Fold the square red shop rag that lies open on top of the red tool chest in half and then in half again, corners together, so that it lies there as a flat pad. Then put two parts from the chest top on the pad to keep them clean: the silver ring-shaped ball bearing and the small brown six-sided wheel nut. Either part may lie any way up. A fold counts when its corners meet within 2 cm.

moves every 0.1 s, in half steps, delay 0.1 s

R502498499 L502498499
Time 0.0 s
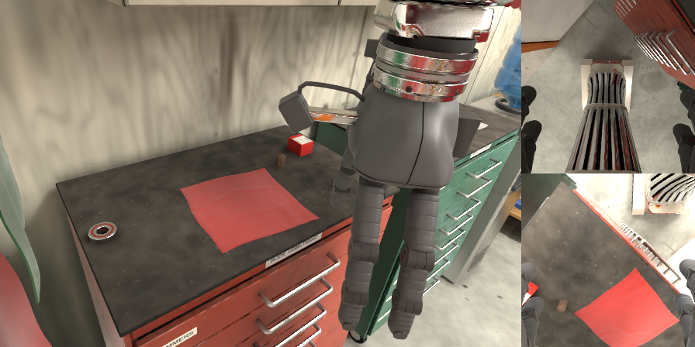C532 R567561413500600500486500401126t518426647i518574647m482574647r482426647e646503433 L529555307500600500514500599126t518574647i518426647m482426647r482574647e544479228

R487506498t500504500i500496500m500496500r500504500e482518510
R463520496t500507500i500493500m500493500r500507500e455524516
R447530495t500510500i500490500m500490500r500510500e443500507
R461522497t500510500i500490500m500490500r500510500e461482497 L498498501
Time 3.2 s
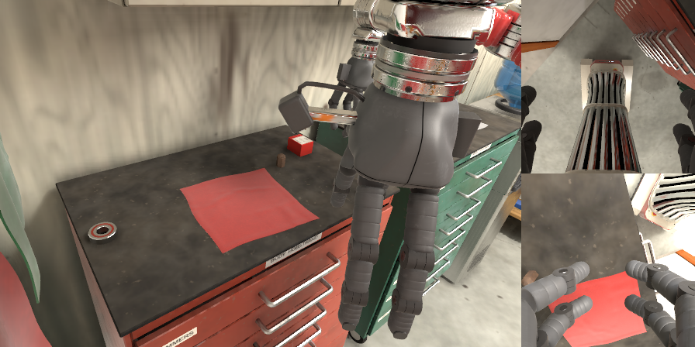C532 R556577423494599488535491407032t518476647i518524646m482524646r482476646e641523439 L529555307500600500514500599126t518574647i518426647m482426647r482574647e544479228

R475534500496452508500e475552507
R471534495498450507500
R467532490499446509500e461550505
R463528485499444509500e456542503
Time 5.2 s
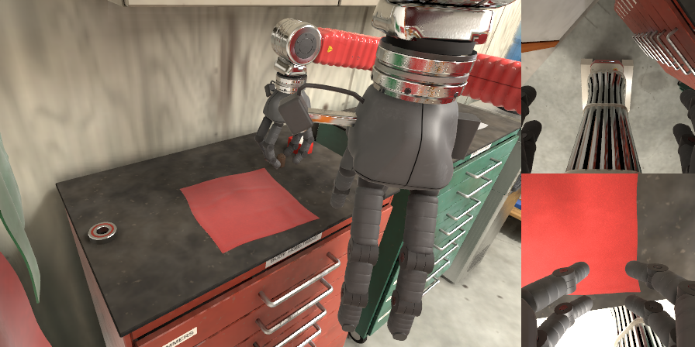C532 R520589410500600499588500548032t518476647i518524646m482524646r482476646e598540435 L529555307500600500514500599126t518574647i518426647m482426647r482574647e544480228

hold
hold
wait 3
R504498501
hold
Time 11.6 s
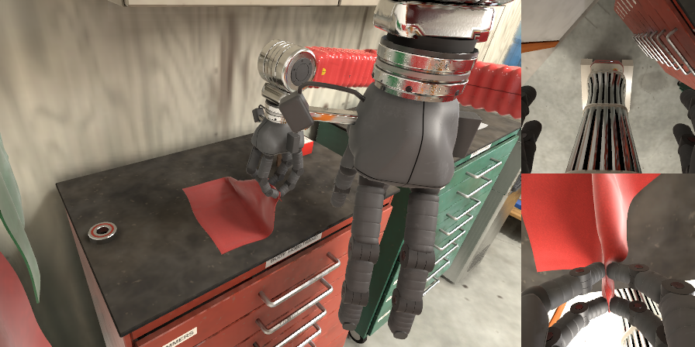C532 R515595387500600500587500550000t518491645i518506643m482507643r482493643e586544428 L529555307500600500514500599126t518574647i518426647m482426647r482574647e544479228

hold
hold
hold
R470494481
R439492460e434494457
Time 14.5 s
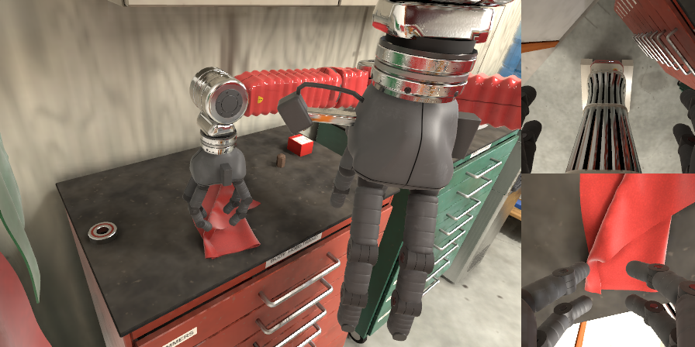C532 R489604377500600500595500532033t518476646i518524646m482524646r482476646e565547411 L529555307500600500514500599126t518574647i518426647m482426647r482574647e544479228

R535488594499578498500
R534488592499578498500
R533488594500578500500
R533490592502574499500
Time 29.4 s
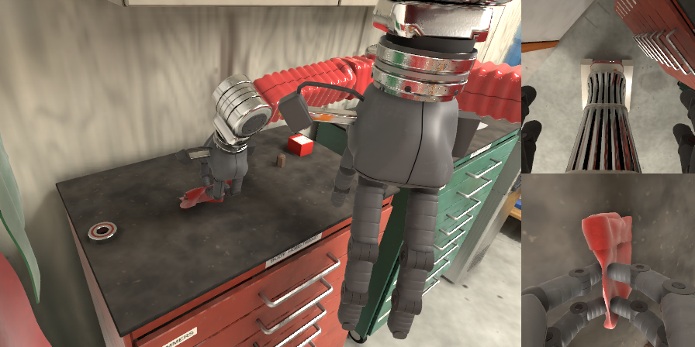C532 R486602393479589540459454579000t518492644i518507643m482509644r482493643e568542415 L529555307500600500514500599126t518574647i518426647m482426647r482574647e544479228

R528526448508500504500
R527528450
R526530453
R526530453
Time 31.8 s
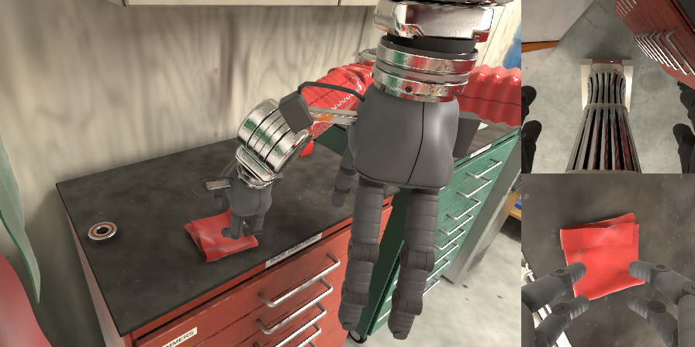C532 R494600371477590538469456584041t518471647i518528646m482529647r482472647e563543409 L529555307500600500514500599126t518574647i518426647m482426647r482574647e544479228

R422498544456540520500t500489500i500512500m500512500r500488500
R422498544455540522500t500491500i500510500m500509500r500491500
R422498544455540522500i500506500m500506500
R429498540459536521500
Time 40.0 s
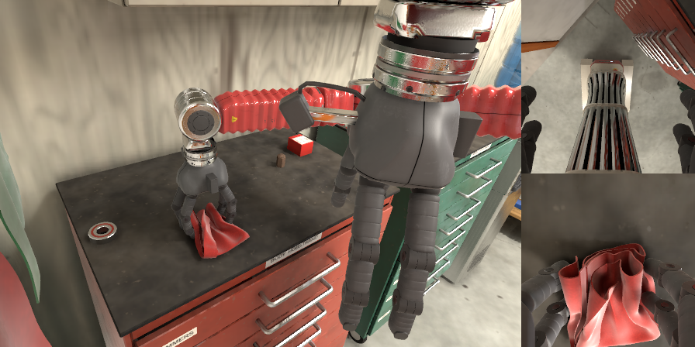C532 R482616385504600503584495553087t518447652i518550652m482551652r482456652e559554402 L529555307500600500514500599126t518574647i518426647m482426647r482574647e544479228

Rm500515496r500466489
Rr500478490
Rr500497498
Rt501501501r500509504
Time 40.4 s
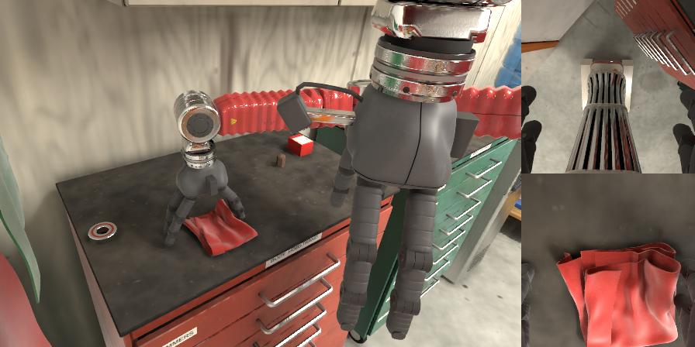C532 R482617385505600503584494553126t518424646i518573647m482574647r482413641e559555402 L529555307500600500514500599126t518574647i518426647m482426647r482574647e544479228

Rr500513506
Rt500502501
hold
Rt500501500
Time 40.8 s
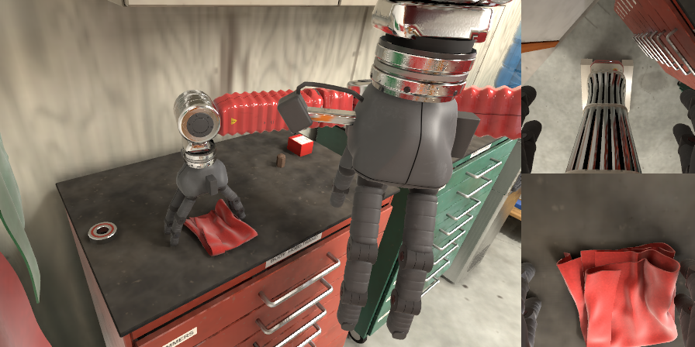C532 R482617385505600503584494553126t519425647i518574647m482574647r482424646e559555402 L529555307500600500514500599126t518574647i518426647m482426647r482574647e544479228

hold
Rr500501500
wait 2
R502488499
R502478499
R502464499
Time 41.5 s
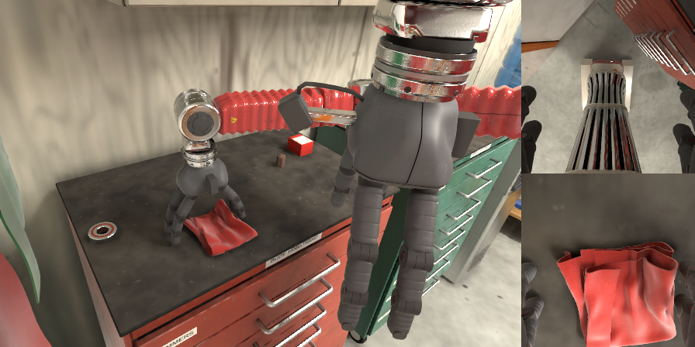C532 R482616385505600503584494553126t519426647i518574647m482574647r482426647e559554402 L529555307500600500514500599126t518574647i518426647m482426647r482574647e544479228

R502456499
R502452499
R503456501t500501500r500501500
R513466500504496494500t500504500i500496500m500496500r500504500
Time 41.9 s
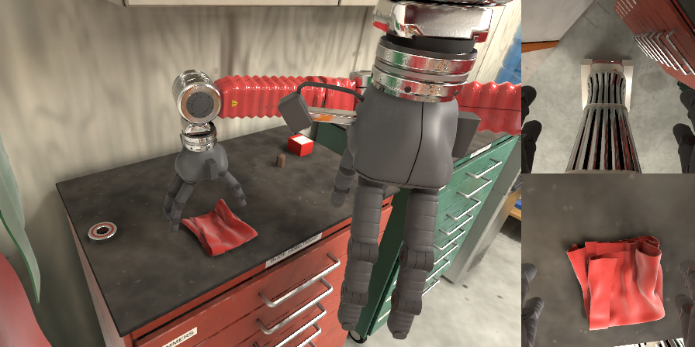C532 R482608385505600503584494553126t519426647i518574647m482574647r482426647e559551403 L529555307500600500514500599126t518574647i518426647m482426647r482574647e544479228

R527476497508488487500t500507500i500493500m500492500r500508500
R526488495506488487500t500510500i500490500m500490500r500510500
Rt500510499i500490499m500490499r500511499
Rt500509499i500490499m500490499r500510499
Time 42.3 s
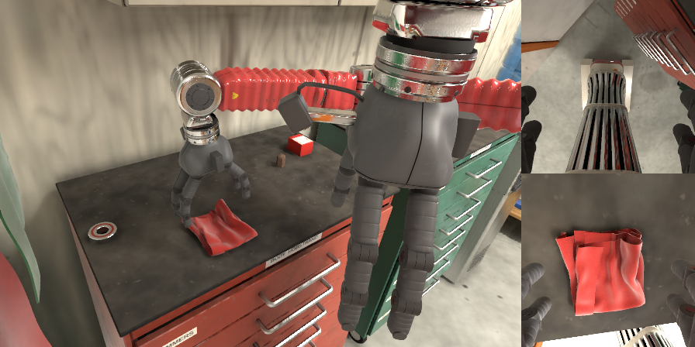C532 R486604385511599508580487558114t519435647i518565647m482565647r482436647e558548403 L529555307500600500514500599126t518574647i518426647m482426647r482574647e544479228

Rt500506500i500490500m500489500r500511500
Rt500506500i500490500m500489500r500511500
Rt500506500i500489500m500489500r500511500
Rt500507500i500489500m500488500r500512500
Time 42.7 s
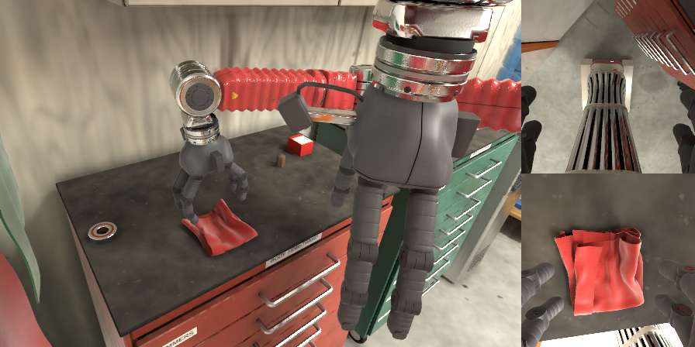C532 R486604385511599508580486558093t519444647i518553647m482552647r482449646e558548403 L529555307500600500514500599126t518574647i518426647m482426647r482574647e544479228

Rt500507500i500489500m500488500r500512500
Rt500508500i500489500m500488500r500512500
Rt500508500i500488500m500488500r500512500
Rt500509500i500488500m500488500r500512500
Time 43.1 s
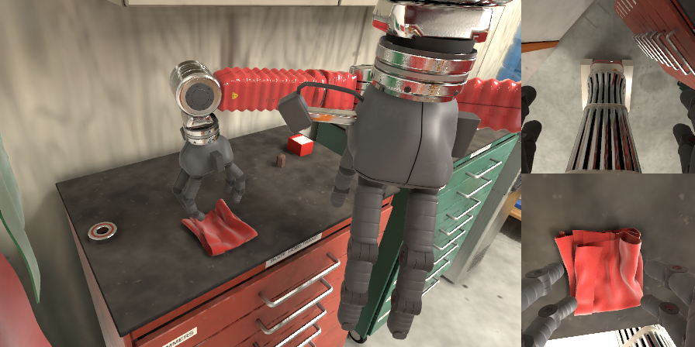C532 R486604385511599508580486558071t519453647i518540647m482538647r482463646e558548402 L529555307500600500514500599126t518574647i518426647m482426647r482574647e544479228

Rt500509500i500488500m500488500r500512500
Rt500510500i500488500m500488500r500512500
Rt500510500i500489500m500495500r500505500
Rt500511500i500494500m500495500r500504500
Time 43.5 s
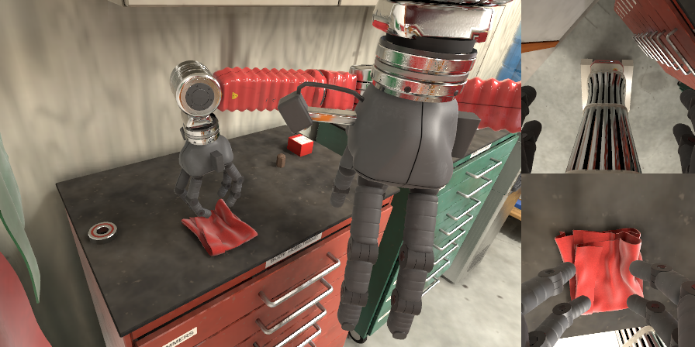C532 R486604385511599508580486558045t519465647i518526647m482524647r482476646e558548402 L529555307500600500514500599126t518574647i518426647m482426647r482574647e544479228

Rt500511500i500496500m500496500r500503500
Rm500499500r500501500
Rt500506498i500487496m500489497r500511497
Rt500501500i500498500m500498500r500501500
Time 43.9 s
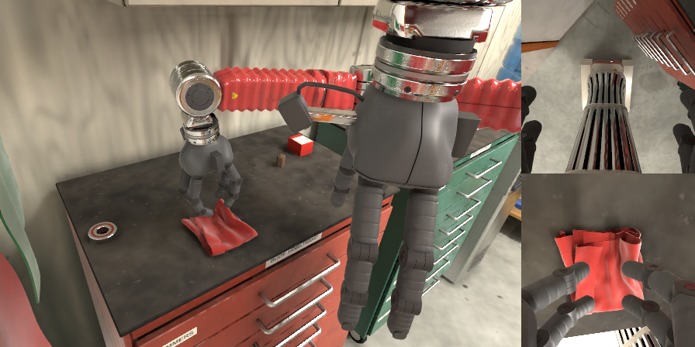C532 R486604385511599508580486558028t519477647i518521647m482521647r482479646e558548402 L529555307500600500514500599126t518574647i518426647m482426647r482574647e544479228

Rt500503500r500501500
hold
Rt500502500i500501500m500500501
Rt500508497i500486495m500486495r500513496
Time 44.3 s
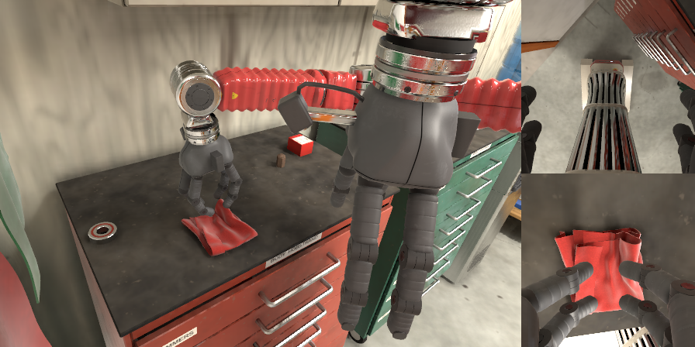C532 R486604385511599508580486558023t519480646i518518647m482518647r482482646e558548402 L529555307500600500514500599126t518574647i518426647m482426647r482574647e544479228

Rt500501501i500498500m500498500r500501501
Rt500501501r500498501
Rt500504500i500495499m500495499r500505499
Rt500501500i500503501m500503501r500499501
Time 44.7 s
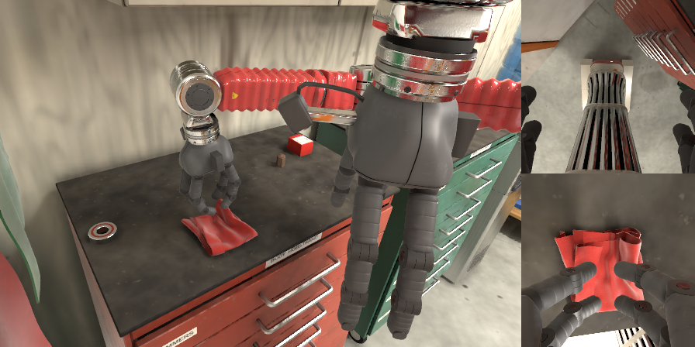C532 R486604385511599508580486558016t519482647i518514646m482514646r482484646e558548402 L529555307500600500514500599126t518574647i518426647m482426647r482574647e544479228

hold
hold
R499516498
R497534497502500499500
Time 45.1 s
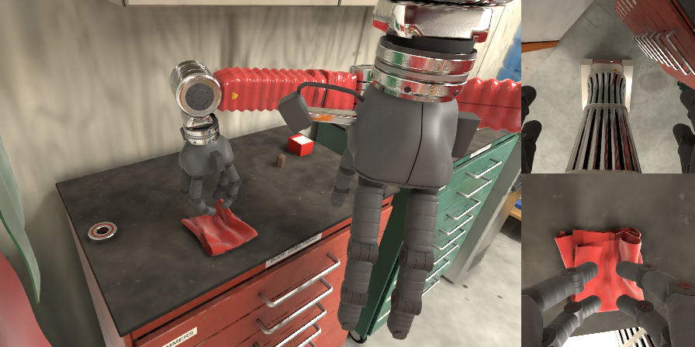C532 R486604385511599507580487558016t519484646i518516647m482516646r482485647e558548402 L529555307500600500514500599126t518574647i518426647m482426647r482574647e544479228

R497540497
R497530497
R499522498
R502518499
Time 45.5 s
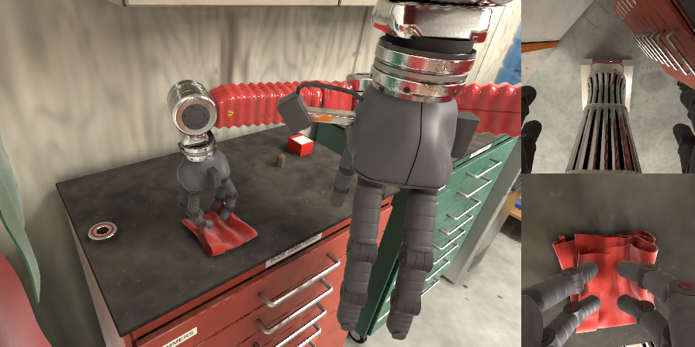C532 R484612384512599508580486558017t519484646i518516647m482516647r482484647e557551400 L529555307500600500514500599126t518574647i518426647m482426647r482574647e544479228

R503518501
R502516499t500498500i500502500m500502500r500497500
R499510498499498503500i500503500
R499502496498498505500i500502500
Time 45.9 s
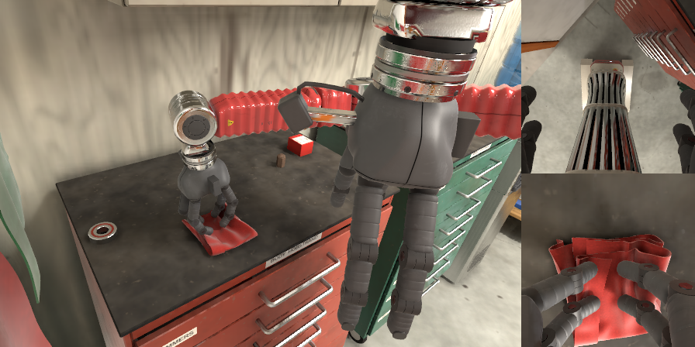C532 R484616384512599508580486558018t519483646i518517647m482517647r482483647e557553400 L529555307500600500514500599126t518574647i518426647m482426647r482574647e544479228

R499498496498500505500t500495501i500504500m500504500r500495500
R497498497497502503500t500496501i500502500m500502500r500496500
R497498497497500503500t500493501i500505500m500505500r500492500
R497498497t500496500i500502500m500502500r500495500
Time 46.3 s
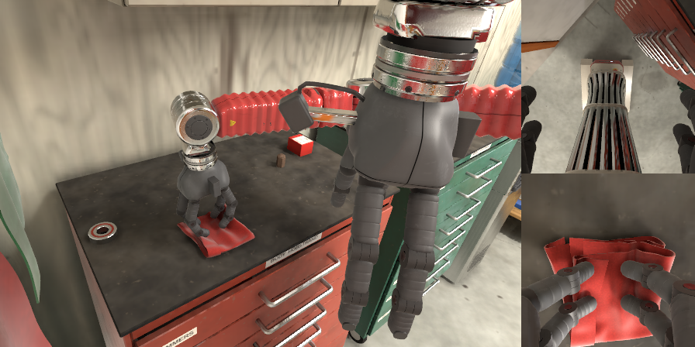C532 R483616384509599506580489558024t519480647i518520647m482520647r482480646e558554400 L529555307500600500514500599126t518574647i518426647m482426647r482574647e544479228

R497498497499500503500t500493500i500505500m500505500r500492500
R497498497t500495500i500502500m500502500r500495500
R499498496499500503500t500492500i500505500m500505500r500493500
R499498496i500503500m500503500
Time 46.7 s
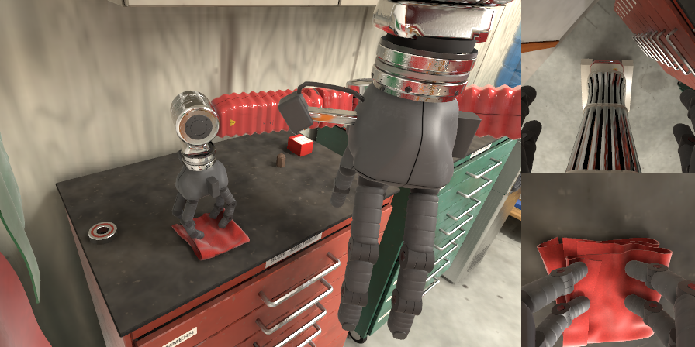C532 R482616383507600505580491559035t519474646i518524647m482524647r482473646e558554400 L529555307500600500514500599126t518574647i518426647m482426647r482574647e544479228

R497498497498500501500t500492500i500506500m500506500r500492500
R496498495498500501500i500504500m500504500
R496498495t500492500i500506500m500507500r500492500
R497498497m500505500
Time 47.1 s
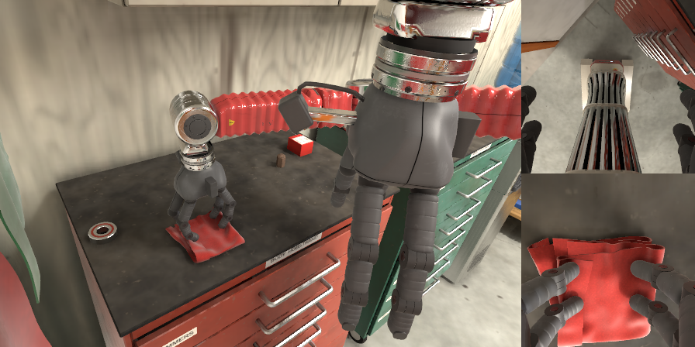C532 R481616382506600504580493559047t519466646i518529647m482529647r482466646e558554400 L529555307500600500514500599126t518574647i518426647m482426647r482574647e544479228

R497498497499500503500t500492500i500507500m500507500r500491500
R499498496r500493501
hold
Ri500497500m500498500r500499501
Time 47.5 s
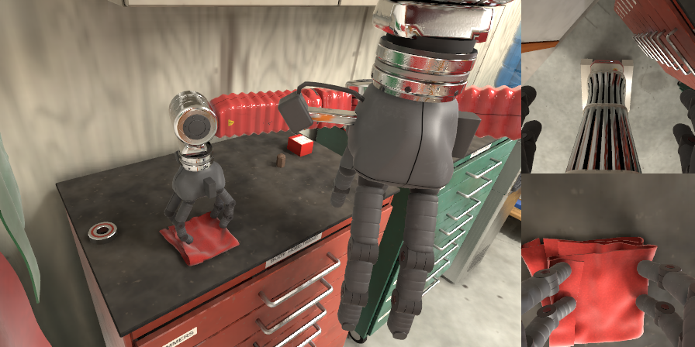C532 R481616382505600504581494559061t519458646i518535647m482536647r482459646e558554400 L529555307500600500514500599126t518574647i518426647m482426647r482574647e544479228

Rt500508500i500488498m500488498r500512499
Rt500517498i500477495m500477495r500524496
R500498500t500524495i500469490m500469490r500533491
Rt500518496i500479494m500479494r500523494
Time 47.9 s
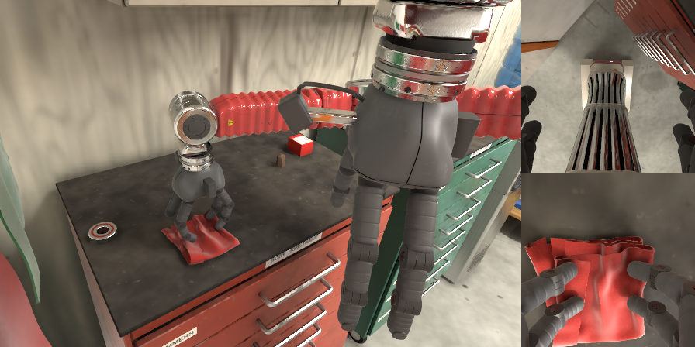C532 R481616382505600503581494559036t519469645i518521644m482521644r482473645e558554400 L529555307500600500514500599126t518574647i518426647m482426647r482574647e544479228

R502496499t500511499i500489498m500489498r500511498
Rt500503502i500500503m500500503r500500503
Rt500500502i500504504m500504504r500496504
R502498499497500503500t500498502i500505504m500505504r500495503
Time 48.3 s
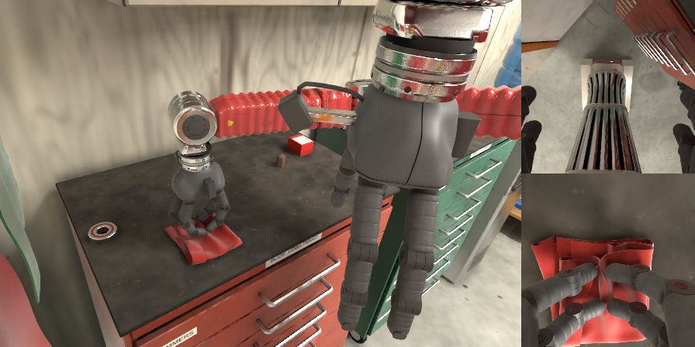C532 R480616382505600504581494559008t519483644i518506641m482507641r482488642e557554399 L529555307500600500514500599126t518574647i518426647m482426647r482574647e544479228

R503500501493500509500r500496502
R505502502490500514500i500503502m500503502r500497502
R505500502490500514500t500499501m500502502r500497502
R502498499494500508500t500497501i500505502m500505502r500496501
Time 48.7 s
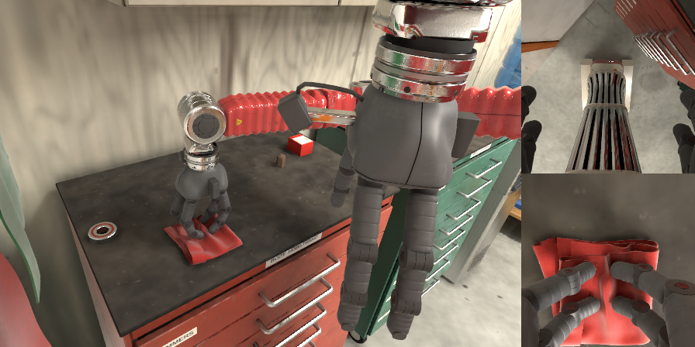C532 R481617382498600499581503559014t519481645i518511645m482511645r482483645e561555403 L529555307500600500514500599126t518574647i518426647m482426647r482574647e544479228

R497498497t500493501i500510502m500510502r500493501
R494498496t500497501i500510502r500495501
R496498495t500498501i500509501m500508501
R499498498t500499500i500508500m500507500r500498500
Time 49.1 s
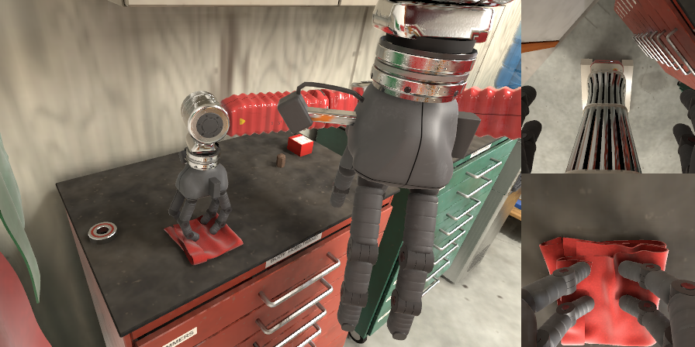C532 R480617381496600497581505559026t519477646i518518646m482519646r482478646e562556405 L529555307500600500514500599126t518574647i518426647m482426647r482574647e544479228

R499498498t500498500i500507500m500507500r500499500
R499498496t500496500i500508500m500508500r500497500
R496498495t500497500i500507500m500507500r500498500
R497498497t500497500i500508500m500508500r500496500
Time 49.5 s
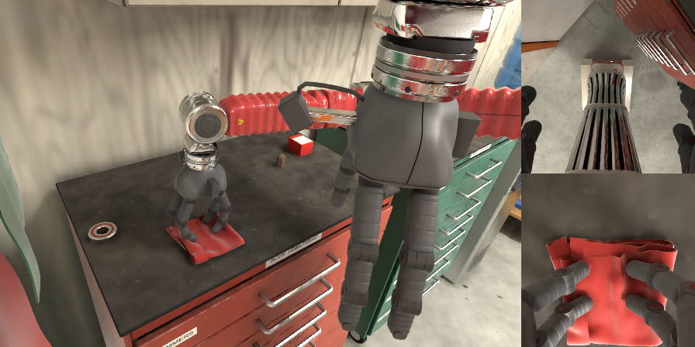C532 R479617380496600497581505559035t519475646i518526646m482526646r482476647e561556404 L529555307500600500514500599126t518574647i518426647m482426647r482574647e544479228

R497498497t500495500i500510500m500510500r500493500
R499500498502500499500t500492500i500513500m500513500r500490500
Rt500489500i500516500m500516500r500487500
Rt500488500i500518499m500518499r500487500
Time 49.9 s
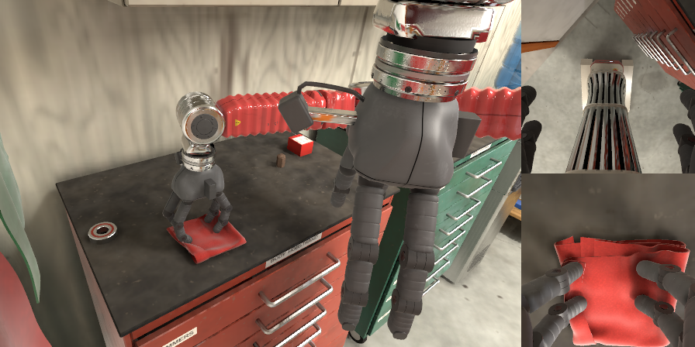C532 R478617380496600498581505559052t519468646i518536646m482535646r482469646e560556402 L529555307500600500514500599126t518574647i518426647m482426647r482574647e544479228

Rt500488500i500518499m500519499r500486500
Rt500488500i500518498m500519498r500488500
Rt500492500i500513499m500514499
Rt500496500i500507499r500496500
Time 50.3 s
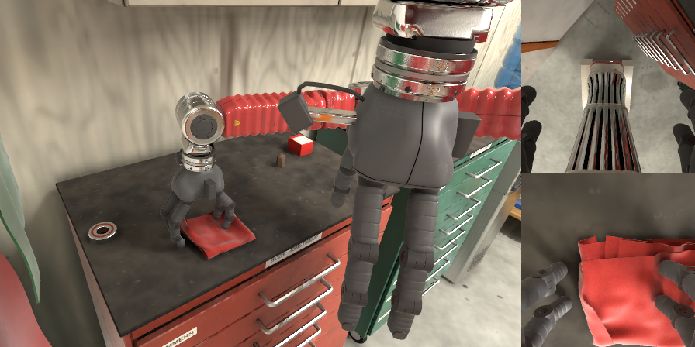C532 R478617380496600498581504559087t519453647i518557645m482556645r482454647e560556402 L529555307500600500514500599126t518574647i518426647m482426647r482574647e544479228

Ri500501500m500502500
Ri500497501m500497501
Ri500494502m500494501
R502494499t500494500i500499502m500499501r500494500
R502484499498500501500t500491500i500503501m500503501r500490500
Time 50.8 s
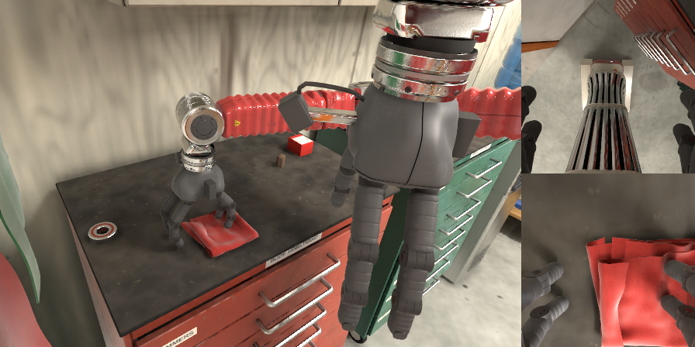C532 R478617380496600498581504559091t519451647i518558645m482559645r482452647e560556402 L529555307500600500514500599126t518574647i518426647m482426647r482574647e544479228

R500474500t500490500i500506501m500506501r500489500
R500460500i500503500m500502501
R504450499500498500500t500505500i500495500m500493501r500505500
R506448500500490500500t500511500i500490500m500488501r500510500
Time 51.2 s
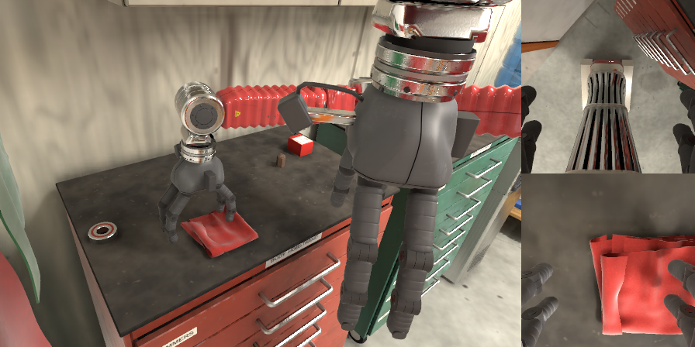C532 R478611380496600497580505559106t519441647i518563646m482563646r482441647e560554403 L529555307500600500514500599126t518574647i518426647m482426647r482574647e544479228

R509458501502476499500t500513500i500487500m500487500r500511500
R510474499503456501500t500507500i500488500m500488500r500510500
R515488499504442501500i500488500m500489500r500510500
R515492499504438501500t500501500i500488500m500489500r500512500
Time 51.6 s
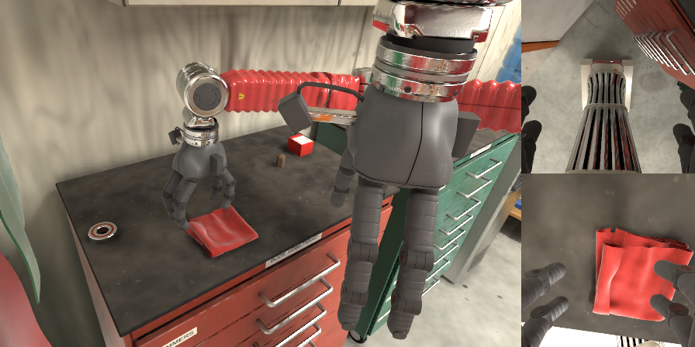C532 R480605380497600498564504576079t519454647i518548646m482548647r482453647e560550405 L529555307500600500514500599126t518574647i518426647m482426647r482574647e544479228

R515492501504440499500t500504500i500488500m500488500r500511500
R516494498504438499500t500507500i500495500m500495500r500505500
R516496498502438499500t500508500i500495500m500495500r500504500
R516494498502438499500t500504500i500497500m500497500
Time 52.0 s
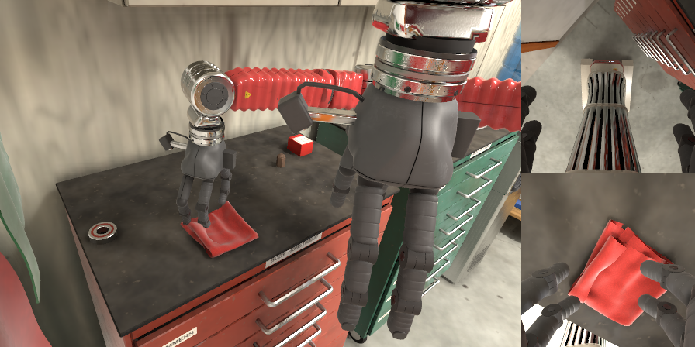C532 R483604380498600500525501597063t519459647i518537646m482537647r482464647e562549407 L529555307500600500514500599126t518574647i518426647m482426647r482574647e544479228

R517494500504438501500t500505500
R516494498504438501500t500502500i500497500m500497500r500504500
R516494498504440499500t500509499i500489498m500488498r500512498
R517494500504438499500t500502500i500499500m500499500r500500499
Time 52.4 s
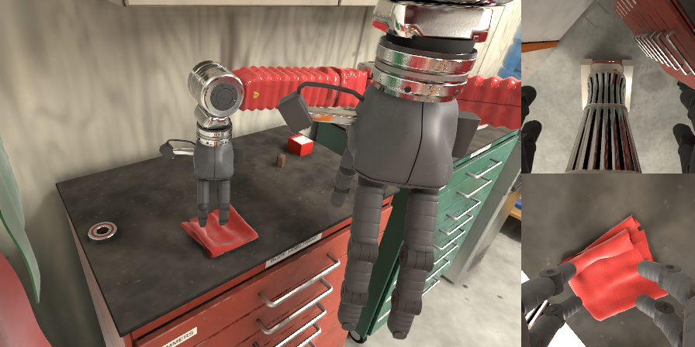C532 R486603380497600501480498598055t519464647i518534646m482534647r482467647e564548409 L529555307500600500514500599126t518574647i518426647m482426647r482574647e544479228

R517494500503438501500t500501500m500502500r500497500
R517494500503438501500
R516494498504438499500
R516494498504438499500
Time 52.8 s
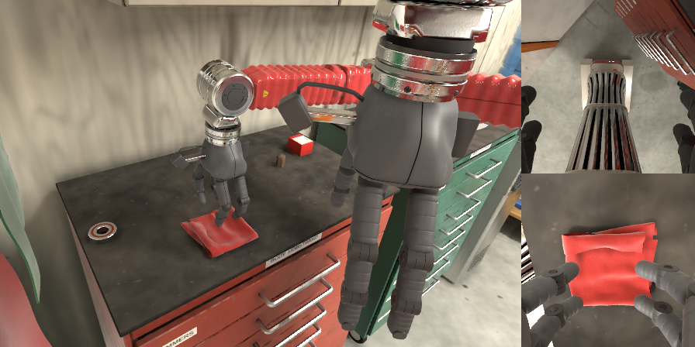C532 R489603380496600502438496579051t519466647i518533646m482533646r482466646e566547412 L529555307500600500514500599126t518574647i518426647m482426647r482574647e544479228

R515494499502448499500
R508496499502472499500
R504496501500492500500
hold
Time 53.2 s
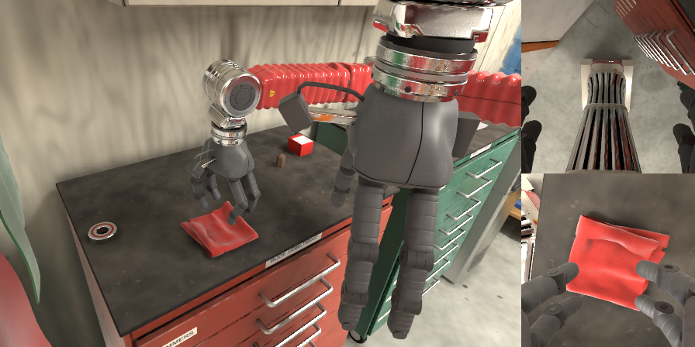C532 R491602380496600503418495557052t519466647i518533646m482534646r482466647e567546414 L529555307500600500514500599126t518574647i518426647m482426647r482574647e544479228

hold
R499516490500500500500t500503500i500498500m500497500r500503500
R498534482t500505500i500495500m500495500r500505500
R498540484t500505500
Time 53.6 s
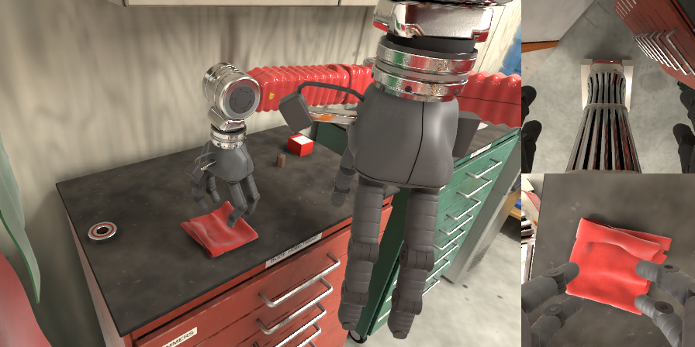C532 R491605378496600503418495557050t519467647i518533646m482533646r482467647e567547414 L529555307500600500514500599126t518574647i518426647m482426647r482574647e544479228

R500536494i500495499m500495499r500505499
R502530499t500510498i500486497m500486497r500515497
R503524501t500499500i500501500m500501500r500499500
R500520500i500504501
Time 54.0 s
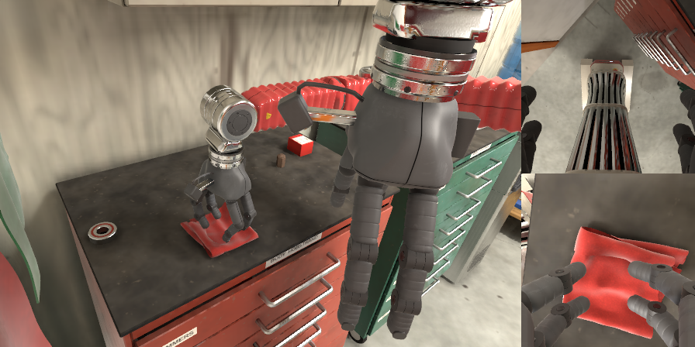C532 R490612377496600503418495557032t519475646i518523645m482524645r482477645e566551412 L529555307500600500514500599126t518574647i518426647m482426647r482574647e544479228

R498518501t500496501i500506502m500505502r500494502
R499516503t500496501i500505501m500505501r500495501
R499512503499500498500t500498500m500502500r500498500
R496506501t500495500i500505500m500505500r500495500
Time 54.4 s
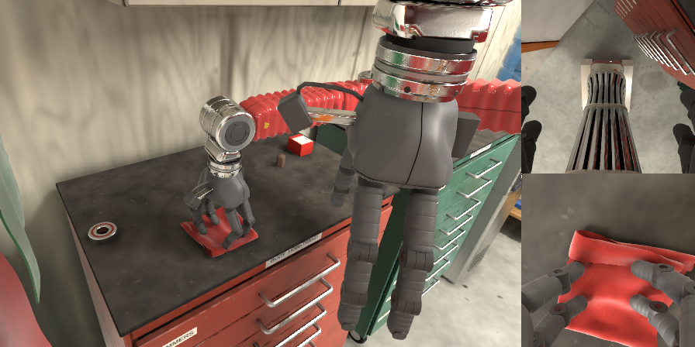C532 R490617377496600503418495557044t519470647i518529647m482529647r482470647e566553411 L529555307500600500514500599126t518574647i518426647m482426647r482574647e544479228

R491500499t500499500i500501500m500501500r500499500
R489500498t500496500i500505500m500504500r500495500
R488500496t500498500m500501500r500497500
R490500495t500494500i500508500m500505500r500493500
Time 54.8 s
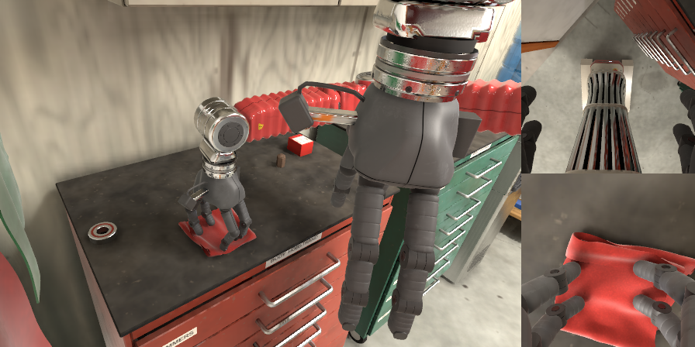C532 R488617377497600502418496557049t519467647i518532646m482533647r482467646e565553410 L529555307500600500514500599126t518574647i518426647m482426647r482574647e544479228

R490500497t500497500i500505500m500501500r500496500
R490500497498500501500t500494500i500508500m500505500r500493500
R490498497i500505500m500502500r500495500
R493494498t500492500i500507500m500506500r500492500
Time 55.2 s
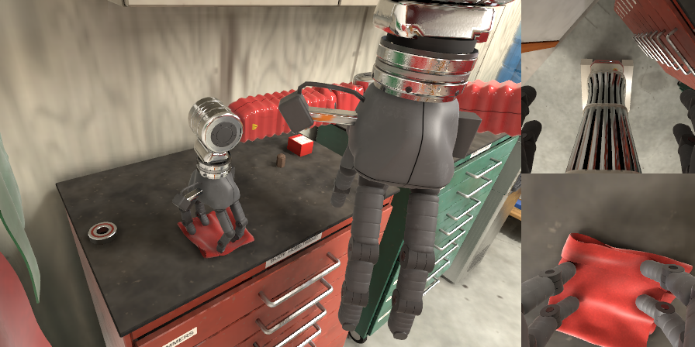C532 R486617377498600501418497557061t519462647i518539646m482536647r482462646e563553408 L529555307500600500514500599126t518574647i518426647m482426647r482574647e544479228

R496486499t500495499i500501500m500503500r500495500
R498474501t500496500i500503500m500506500r500492500
R498460501t500499500r500498500
R497448499m500504500r500500501
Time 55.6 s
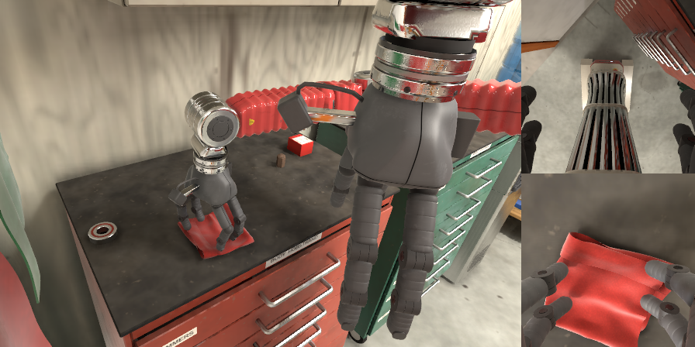C532 R484614377497600501418497557070t519456646i518542646m482541647r482455646e562552407 L529555307500600500514500599126t518574647i518426647m482426647r482574647e544479228

R494442496t500501500r500502500
R494444494r500502500
R495450493
R499470496
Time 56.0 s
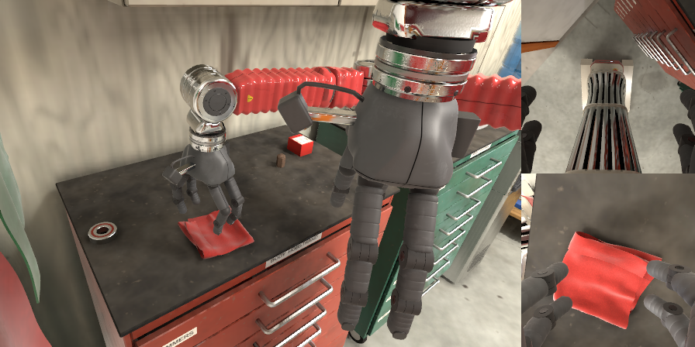C532 R483603376497600501418497557071t519456646i518543646m482543647r482456646e561547407 L529555307500600500514500599126t518574647i518426647m482426647r482574647e544479228

hold
R502496499
hold
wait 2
R488498508496524508500t500498500i500502500m500502500r500499500
